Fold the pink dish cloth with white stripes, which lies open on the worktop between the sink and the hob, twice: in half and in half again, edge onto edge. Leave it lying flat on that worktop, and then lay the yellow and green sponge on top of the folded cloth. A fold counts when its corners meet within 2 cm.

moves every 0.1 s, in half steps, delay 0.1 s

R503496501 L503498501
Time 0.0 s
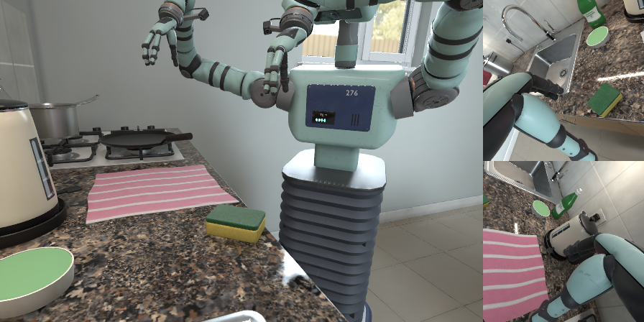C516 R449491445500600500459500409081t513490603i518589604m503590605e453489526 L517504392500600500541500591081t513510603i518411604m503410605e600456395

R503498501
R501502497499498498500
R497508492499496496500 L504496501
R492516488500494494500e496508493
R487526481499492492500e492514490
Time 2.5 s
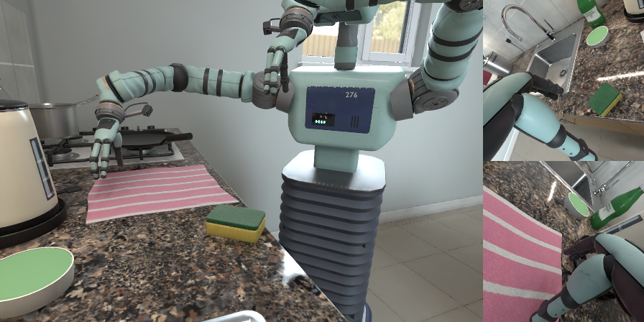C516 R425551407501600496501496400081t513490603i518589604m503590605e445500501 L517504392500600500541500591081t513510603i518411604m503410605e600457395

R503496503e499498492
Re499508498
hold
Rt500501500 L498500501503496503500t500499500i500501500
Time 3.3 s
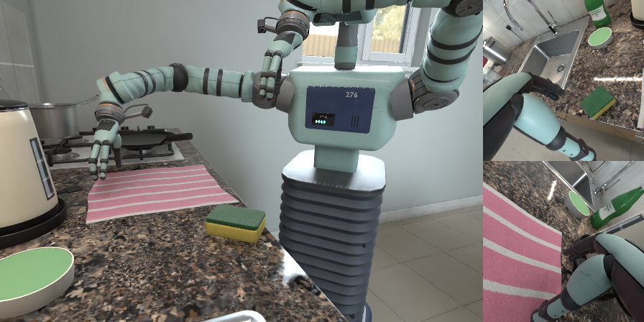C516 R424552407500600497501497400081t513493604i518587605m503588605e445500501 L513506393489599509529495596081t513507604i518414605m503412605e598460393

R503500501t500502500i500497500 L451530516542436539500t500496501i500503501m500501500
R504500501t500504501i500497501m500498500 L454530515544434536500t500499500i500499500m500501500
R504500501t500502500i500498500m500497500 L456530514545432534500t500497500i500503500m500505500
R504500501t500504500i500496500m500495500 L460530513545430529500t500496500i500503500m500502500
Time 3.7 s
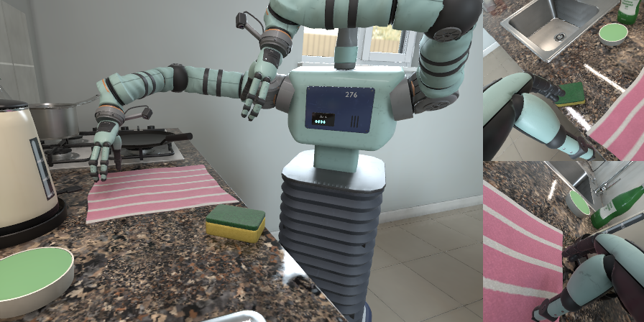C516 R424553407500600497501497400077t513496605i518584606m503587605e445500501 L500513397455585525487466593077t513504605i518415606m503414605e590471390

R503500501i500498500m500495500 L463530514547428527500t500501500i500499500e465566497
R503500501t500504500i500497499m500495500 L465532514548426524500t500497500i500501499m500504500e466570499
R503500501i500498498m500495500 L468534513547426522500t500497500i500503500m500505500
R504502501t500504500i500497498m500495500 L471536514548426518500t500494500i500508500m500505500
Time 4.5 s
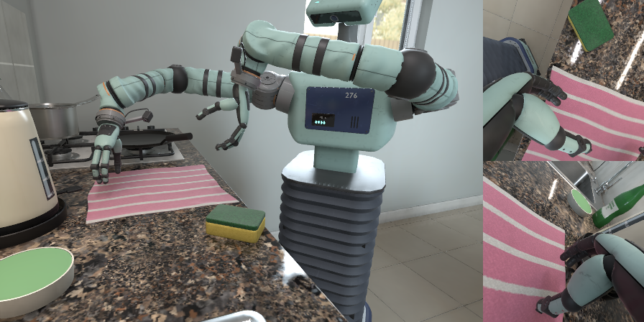C516 R425555407500600497501497400060t513504605i518577605m504575605e445501501 L483528402416553493447416497061t513498605i518424606m504424605e576498392

R504500499t500502500i500498500m500497500 L485542524553422501500t500497500i500503500m500505500e475562527
R504500501t500504500i500496500m500495500 L488542527554422499500t500497500m500504500e476562529
R503500501t500503500i500496500m500495500 L490542533556424496500t500497500i500503500e481544525
R503502501t499500500i501500500m500499500 L490542535554424493500i500503500e485520520
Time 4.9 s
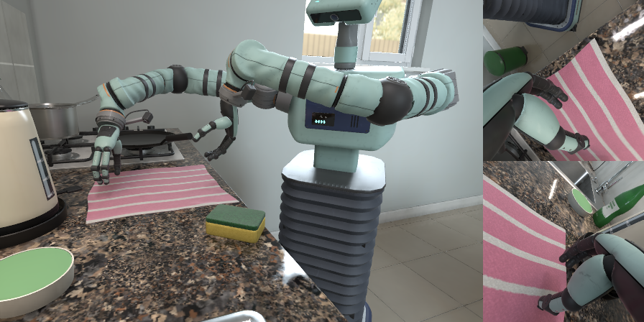C516 R425555407500600497501497400053t513507605i517573606m504572605e445501501 L479538406427561468469429437052t513493605i518428606m504430605e571511397

R504500501t500504500i500498500m500499500 L490538539556424490500t500497500i500503500e486502515
R504500501t500502500i500498500m500498500 L491536543559424487500i500501500m500502500e487498513
R503500501t500504500i500496500 L492534545560424484500t500501500m500501500e487496513
R503500501t500499500i500500499m500499500 L490530546558428483500t500499500i500501500e488494515
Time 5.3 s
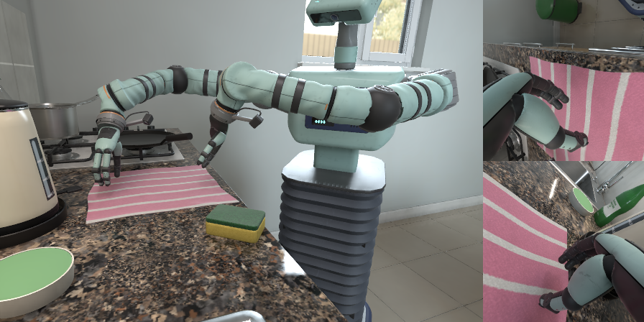C516 R425556407500600497501497400047t513510605i518570605m504570605e445501501 L477549415454581464512465407047t513490605i518431606m504431605e569513400

Rt500499500i500499500 L491524543553436482500t500493499i500505499m500502499e488492515
R505498503t500499500i500501500 L494520538547446482500t500501500i500499500m500499500e490492514
R504498501 L496514531537456486500t500501500i500499500m500499500e491494511
R503498501 L497508522528468491500i500498500e492496509
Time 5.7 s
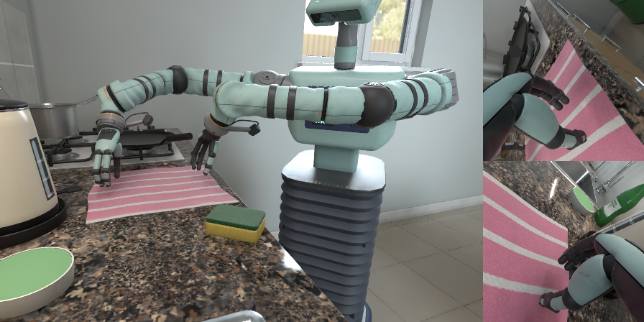C516 R425557407500600497501497400046t513510605i518568605m504569605e445502501 L475556425481597484555497417041t513487605i518433605m504433605e567511402

L499502511515484495500
hold
hold
hold
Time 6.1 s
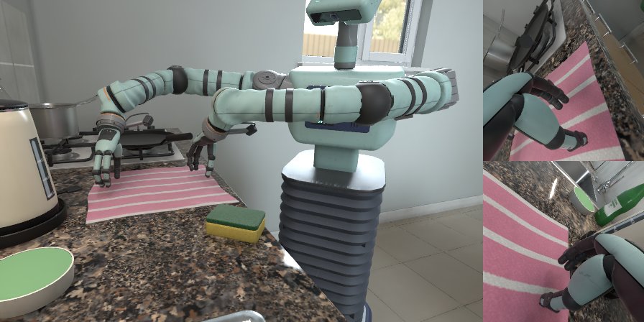C516 R425557407500600497501497400046t513510605i518569605m504569605e445502501 L474557428487599494567504426046t513490605i518432605m504432605e566510403

hold
L505496503
R505492503 L507494502
R507492502 L507494502
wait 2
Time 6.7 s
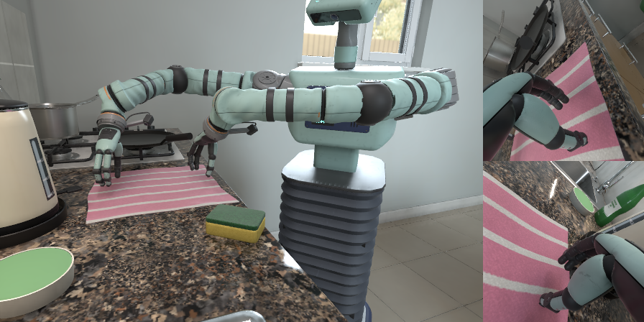C516 R425557408500600497501497400046t513510605i518569605m504569605e445501501 L474557428487599494567504426046t513490605i518432605m504432605e566510403

L504496501
R503498501 L504498501
R503512501 L505514503
R503532501 L505532503e496512506
R503532501 L503532501e496508508
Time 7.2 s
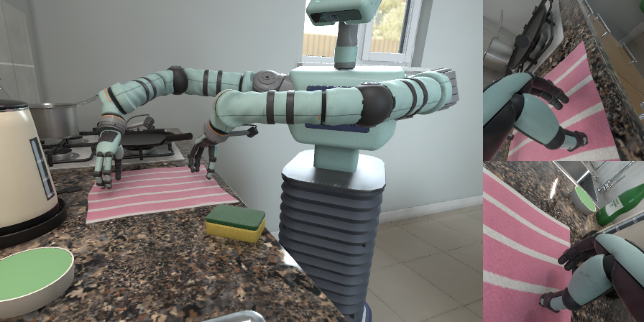C516 R425559408500600497501497400046t513510605i518569605m504569605e445502501 L475560428487599494567504426046t513490605i518432605m504432605e566511403

R503522501 L502522499e496506508
R503508501 L504510501
hold
hold
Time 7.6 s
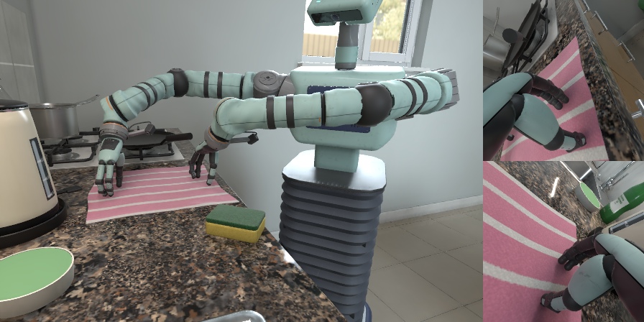C516 R425563408500600497501497400045t512511604i518569605m504569605e445504500 L475563428487599493567504426045t511489604i518432605m504432605e566511403

R499506498498500501500
Lt503501500
hold
Rt501501500i500498500m500498500 Lt503498500i500502500m500501500
Rt501503500m500499500 L500506500t502497500
R502502499t501507500i500496500m500498500 L500504500t502493500i500504500m500502500
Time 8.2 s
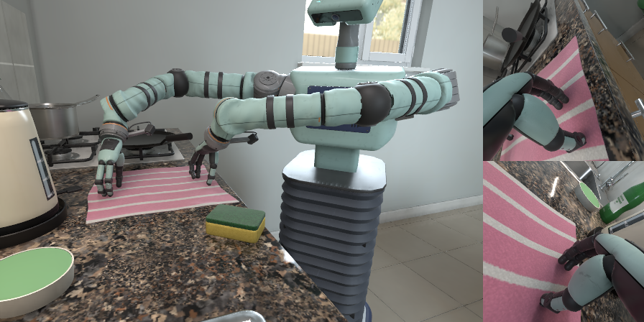C516 R425563408500600497501497400046t512510604i518569605m504569605e445504500 L475563428488599493567503426045t511489604i518432605m504432605e566511404

Rt501512499i500493499m500497499 Lt502487499i500507499m500504499e500500500
Rt501515498i500492499m500495499 Lt502485498i500508499m500505499
Rt501500500i500499500m500499500 Lt502486498i500507499m500505499
Rt500498501i500501501 Lt502489498i500506499m500505500
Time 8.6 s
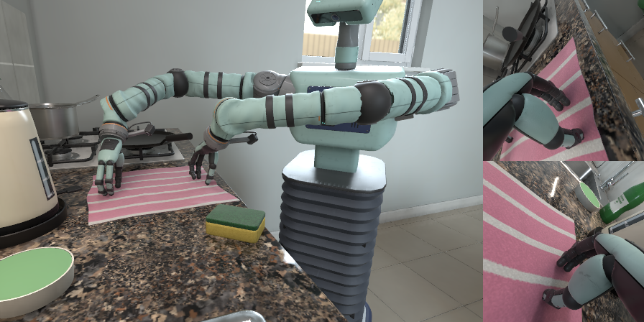C516 R425563407500600497501497400032t513518604i518562605m504565605e445504500 L475563428488599493567503426032t512482603i518439605m504435604e566510404

R503500501t500501500i500498500m500499500 Li500505499m500504500
Rt500496501i500500501m500497500 Lt500499500i500503500
Ri500501500 Lt500502502
Rt500494501i500502500 Lt500504502i500500501
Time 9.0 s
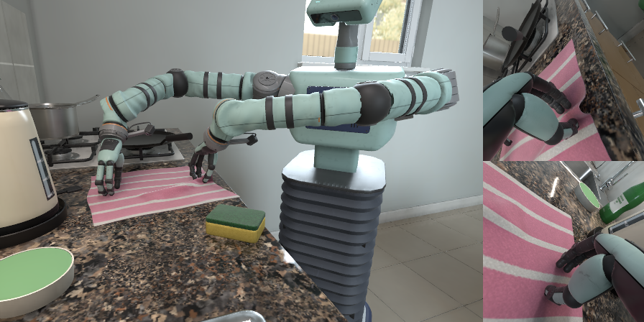C516 R425563407500600496501496400029t513521603i518561605m504564605e445504500 L475564428487599494567504426017t513472602i517443604m504440604e566511403

Rt500498501i500498500m500497501 Lt500500501i500502500m500502500
Rt500501500i500496499m499500500 Li500502500
Rt500499501i500499500m500499500 Lt500502501i500501500
Rt500500501i500498500m500499500 Lt500503501m500501501
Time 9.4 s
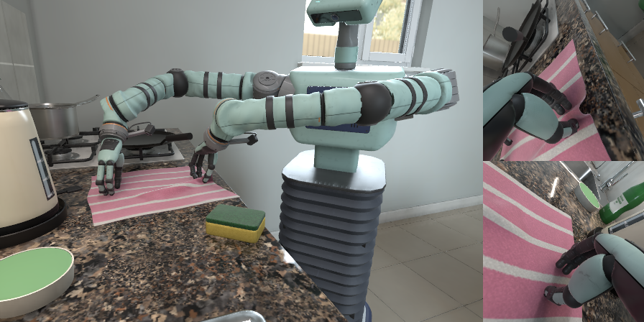C516 R425563407500600496501496400028t513520604i518560605m504561605e445504500 L475563428487599494567504426016t513471603i517444604m504442604e566511403

Rt500504500i500497500m500497500 Lt500500501i500502500m500502500
Rt500502500i500497500m500497500 Lt501496499i500505499m500503500
Rm500499500 Lt501493498i500507499m500504499
Rt500507498i500496499m500498499 Lt501494498i500505499
Rt500499500i500501500m500499500 Lt500499500i500501500m500501500
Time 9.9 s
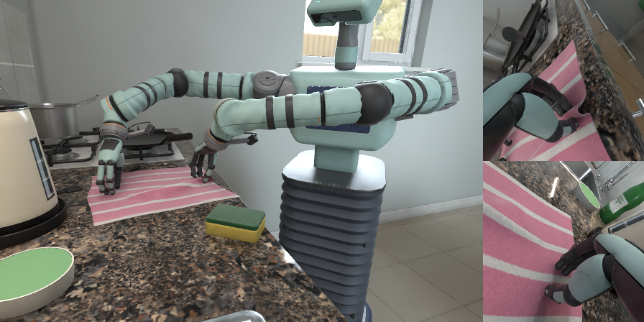C516 R425563408500600496501496400024t513522604i518557605m503559605e445504500 L475563428487599494567504426012t513470603i517447604m504445604e566511403

Rt500503500i500498500m500498500 Lt500503502
Rt500506499i500495499m500497500 Lt499505502i500498501
Rt501511498i500492498m500496499 Lt499505502m500500501
Rt499500501i500499500m500497500 Lt500502501i500500501m500501501
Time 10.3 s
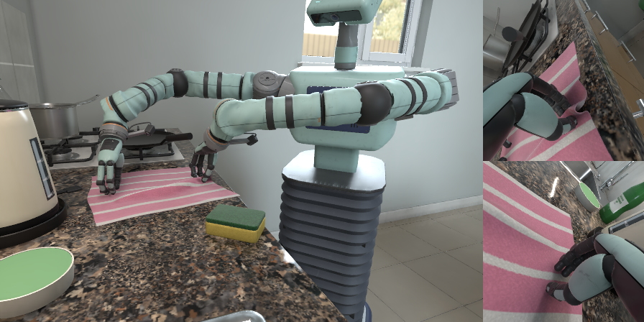C516 R425563408500600496501496400015t513527603i518553604m503556605e445504500 L475564428487599494567504426007t513467602i517449604m504446604e566511403

Rt499498501i500501501m500499500 Lt500496499i500503500m500503500
Rt499502500i500499500m500498500 Lt501494498i500505499m500504499
Rt500508497i500493498m500496499 Lt500496499i500504499
Lt500495499i500505499m500503499
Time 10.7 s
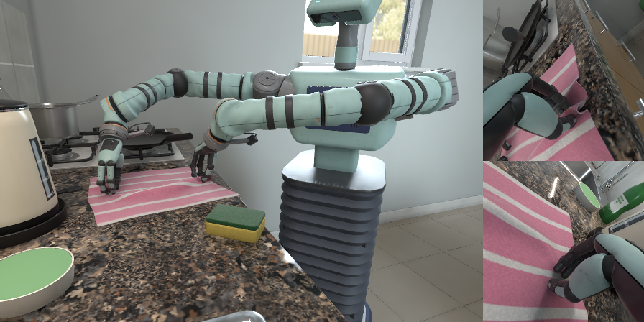C516 R425563407500600496501496400009t514530603i518551604m503553605e445504500 L475563428487599494567504426002t514464602i517451604m504449604e566511403

Rt500507498i500495499m500497499 L504500501t500496499
R503494501m500498500 L504498501t500495499i500505499
R503492501i500498500 L504496501m500502499e497490505
Rt500503499i499497499m500498500 L504496501t501494498i500506498m500502500e497488505
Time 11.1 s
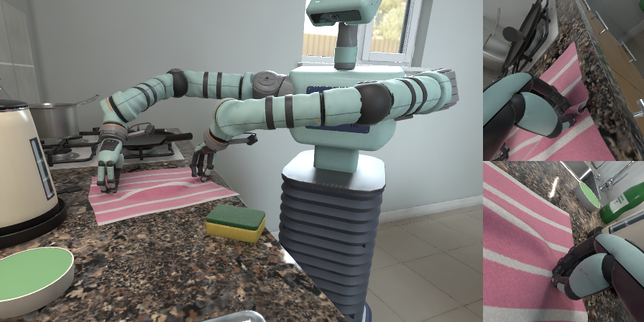C516 R425563408500600496501496400000t514537601i518546603m503550604e445504500 L475563428487599494567504426000t513464602i517452604m504451604e566511403

R503492501i499496499m500498500 L504496501m500502500e497492505
R504492501t499492503i500505502m500502501 L504494501t500497499i500504499m500500501e497492505
R504492501t499496503i501501502m500498501 L504492501t500501501i500502500e497492503
R503492501i501499501 L503490501e497494505
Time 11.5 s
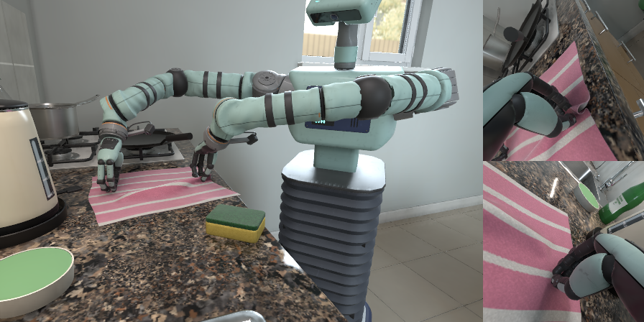C516 R425562407500600496501496400001t513534602i517547604m503549604e445504500 L475563428487599494567504426000t513464602i517452604m504452604e566508403

R503488501t500501501i500496500m500496500 L503488503
R503478501t500503500i500495500m500496500 L505480503501502502500t500498499i500503499m500501500
R503466503500498500500t500504500i500496500m500496500 L504466501502504506500t500498499
R503450503498494501500t500502500i500498500m500500501 L504450501503506508500e504476494
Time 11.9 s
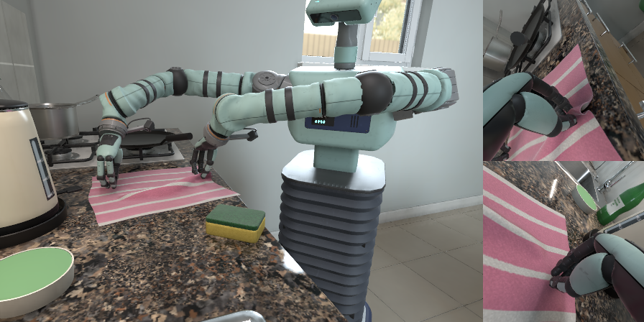C516 R425559407500600496501496400000t513534604i518544606m503545605e445503501 L474560428486599495566505425000t513465603i517453605m504452604e566506403

R504460501t501505498i499496498m500499499 L505460503502506506500e501480497
Rt501511496i499492497m500497499 Le499494503
Rt502513495i499491496m500496498
Rt501504499i500496499m500499500
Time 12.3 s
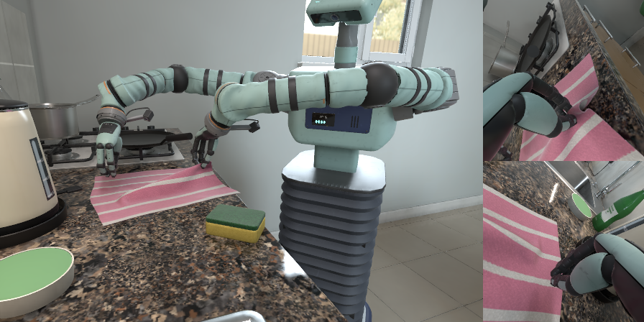C516 R425554408500600495504495400000t512537604i518543605m503543604e445501502 L475554428483598496564508423000t513465603i517453605m504453604e567502402

Rt501501500i500498499
hold
L504498501
Rt501500499i500500499m500502500 L505508496499498498500
R504498499t500498500i500502500m500503500 L507520489497496497500
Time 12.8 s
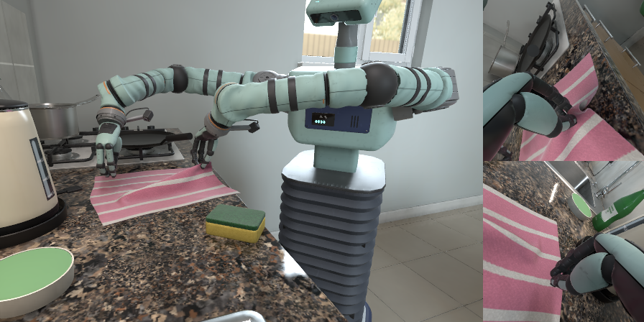C516 R425554408500600495504495400000t512536604i518543605m503543605e445501502 L475554428483598496564508424000t513465603i517453605m504453604e567502402

Rt500492500i500508500m500508500 L508530485497496497500
R503498497t500495501i500504501m500504501 L508534485497496497500
R505498496502502499500t501491501i499508501m500508501 L507526489496496495500
R506498498t501496500i499503500m500503500 L507516496
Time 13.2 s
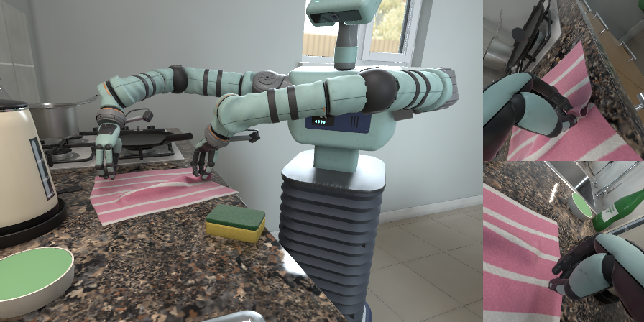C516 R425554407500600495504495400005t512531604i518549605m503549605e445501501 L475561425486599494566505425000t513465603i517453605m504453604e567504402

R504498499t500493500i500507500m500507500 L504506501497498499500t500500501i500501500m500499500
R504500499t500499500i500501500m500501500 L504502501t500504501i500497501m500497501
R504500499501500502500t500494500i500506500m500506500 L506502498t500508501i500494501m500494501
R503500497t500498500i500502500m500502500 L505502496t500506501i500495501m500496501
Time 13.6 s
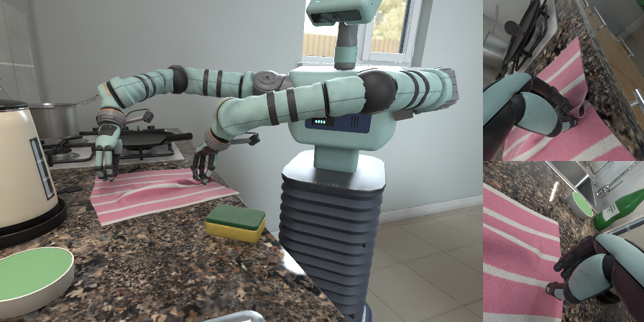C516 R425555406500600496503496400017t513525604i518554606m503554605e445501500 L476563424488599492567502426001t513467604i517453605m504453604e566505402

R505498496t500493500i500507500m500507500 L506502494t500509501i501490501m500493501
R503498497502502499500t500498500i500501500m500501500 L506502494t500503500i501493501m500498500
R503500497t500493500i500506500m500506500 L504502494t500508500i501488500m500493500
R503500497t500498500i500501500m500501500 L504502494t500503500i500493501m500499500
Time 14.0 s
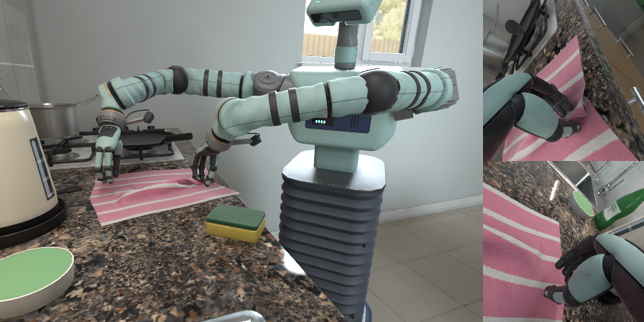C516 R426555405500600497502497400026t513520605i518559606m503559605e445502499 L477563423488599492567503426015t513474604i518447605m504446605e567505401

Rt500493500i500506500m500506500 L504500494t500509500i500488500m500494500
R504498499t500499500i500501500m500501500 L505500496t500507500i500491501m500498500
R503500497t500494500i500506500m500506500 L504498499t500513500i500486500m500493500
R503500497502500499500t500495500i500505500m500505500 L504496501t500509500i500492500m500498500
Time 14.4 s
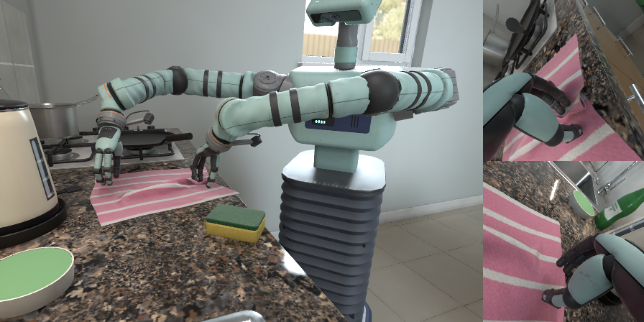C516 R426556405500600497502497400035t512515605i518563606m503563605e445502499 L477563421488599492567503426028t513480604i518437605m504441605e567505401

R504498499 L503488503t500513499i500493500m500493500
R506498498 L502478506i500502500m500496500
R506498498501502502500 L501470510t500504500i500501500m500494500
L500470513t500499501i500502500
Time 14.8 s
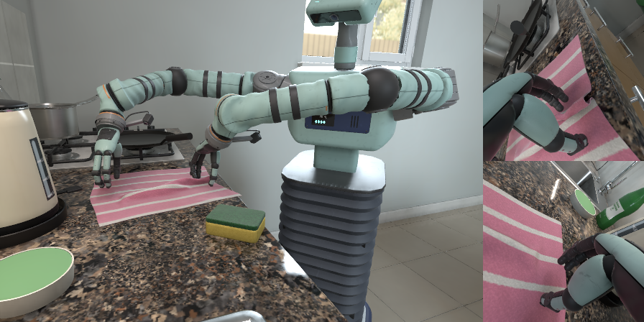C516 R426556404500600498502498400045t512511605i518568606m503568605e445503498 L476561422488599492567502426047t513492604i518430605m504435605e567504401

L499478511t500497501
L501488508
R504498499
hold
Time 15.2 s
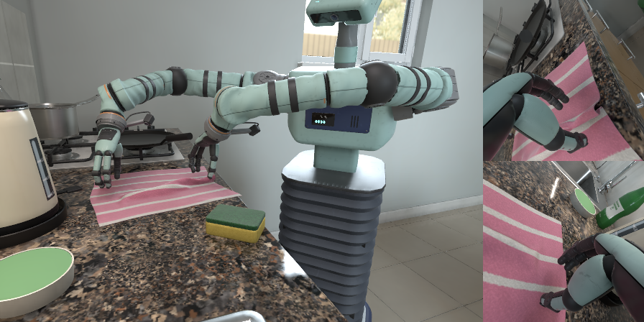C516 R426556404500600499501499400045t512511605i518568606m503568605e445503497 L476557424488599492567502426047t512491604i518431605m504432605e567501402

R503496501
hold
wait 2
L510492486
L518488467
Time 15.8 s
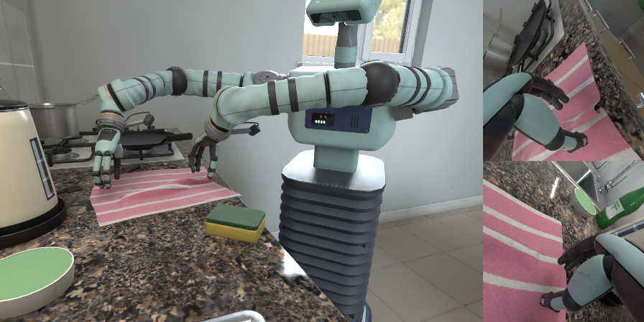C516 R426557404500600499501499400045t512511605i518568606m503568605e445503497 L476557424488599492567502426047t512491605i518431605m504432605e567501402

L525496449
L527508443
L524524456
L515532474
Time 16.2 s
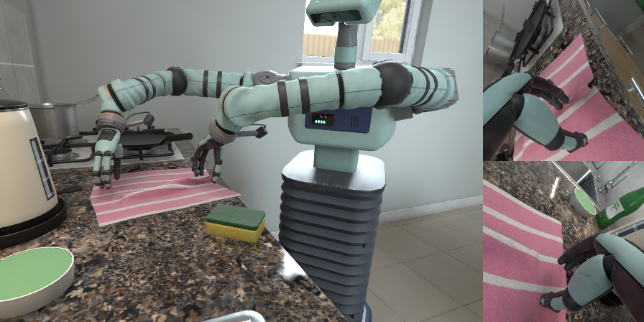C516 R426557404500600499501499400045t512511605i518568606m503568605e445503497 L480557414488599492567503426046t512491605i518431605m504432605e571502396

L507528489
L504516499
L504506494500504500500
L506504485500508500500
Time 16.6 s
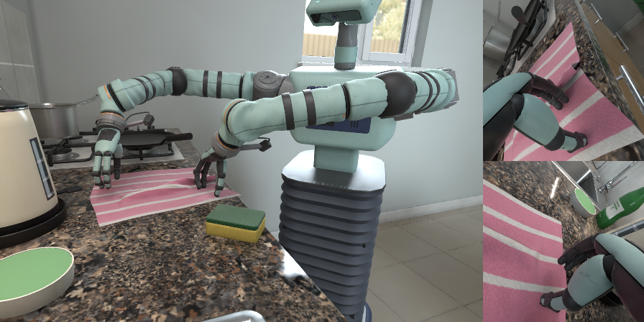C516 R426557404500600499501499400045t512511605i518568606m503568605e445503497 L481563410488599492567502426047t512491604i518431605m504432605e572505395

L504504480500510500500
L504502473500510500500
L505502471500508500500
L504502473500508500500
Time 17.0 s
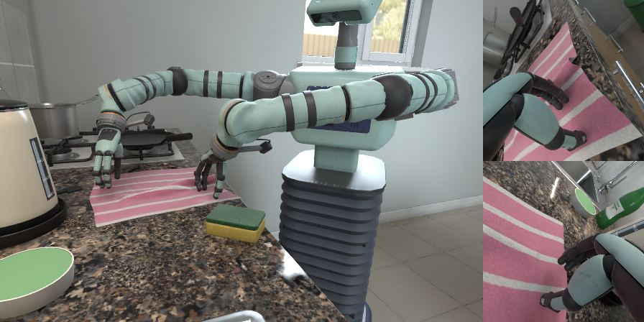C516 R426556404500600499501499400045t512511605i518568606m503568605e445503497 L482563407488599492563502422044t513488604i518431605m504432605e571507397

L506502479501510502500
L505502484501508502500t500503501
L506492492
L504482501500496500500t500504500
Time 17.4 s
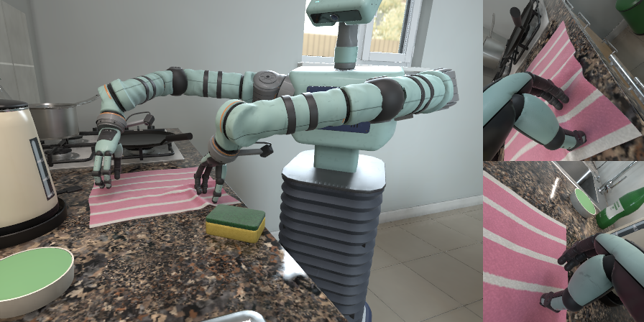C516 R426556404500600499501499400045t512511605i518568606m503568605e445503497 L482563401487599493557502418044t513488604i518431605m504432605e569509399

L499470515502492499500
L496464533500492500500t500500499
R503494503500500500500 L491472556501494502500t500499500
L488488573501494502500
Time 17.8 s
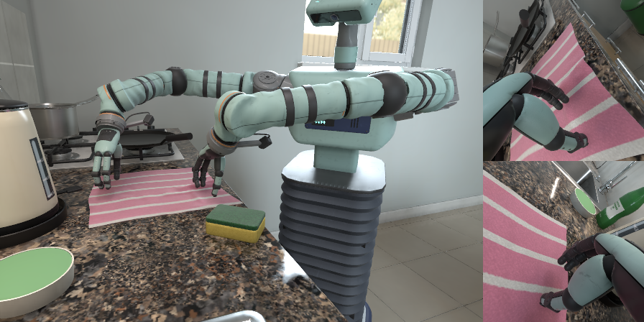C516 R426557404500600499501499400045t512511605i518568606m503568605e445503497 L481558403488599493561502421047t513491604i518431605m504432605e570505398

L487496574500492500500
L486496566500492500500
L488496554501494502500
R504496501 L495498542501494502500
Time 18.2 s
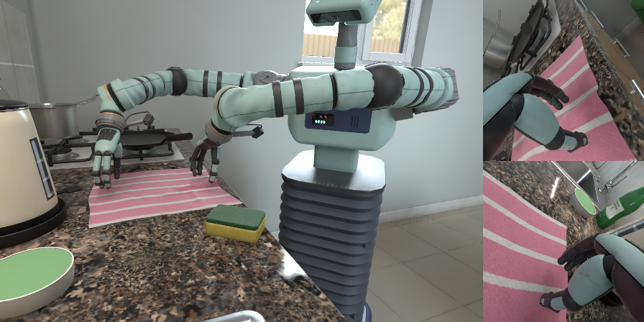C516 R426557404500600499501499400045t512511605i518568606m503568605e445503497 L477557419488599492565502424046t513490605i518431605m504432605e568502401

L499498522
L503496508
hold
hold
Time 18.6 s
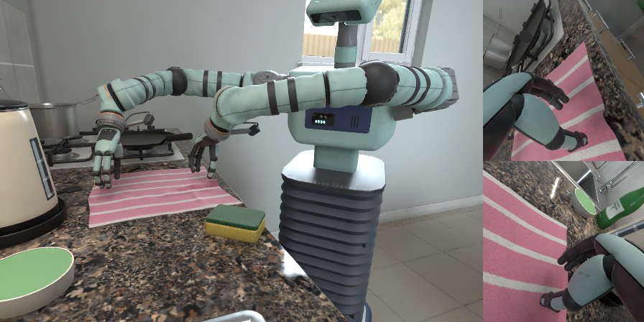C516 R426556404500600499501499400045t512511605i518568606m503568605e445503497 L476557424488599492567502426046t513490605i518431605m504432605e567501402

R503508501 L503506503
R503520503 L504518507
R503526503 L504524507
R503526501 L504526505
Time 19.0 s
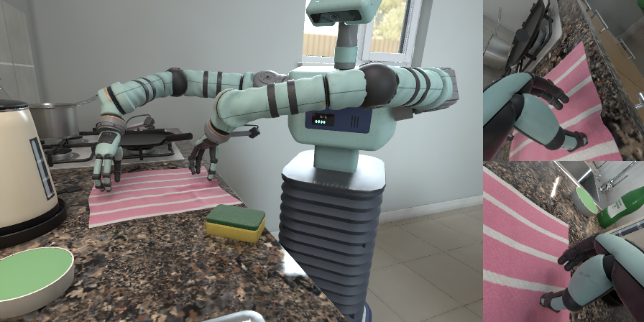C516 R426559404500600499501499400045t512511605i518568606m503568605e445504497 L476559425488599492567502426046t513490605i518431605m504432605e566502402

R503520501 L505520503
R504510501 L504510501
L504506501
R500506500
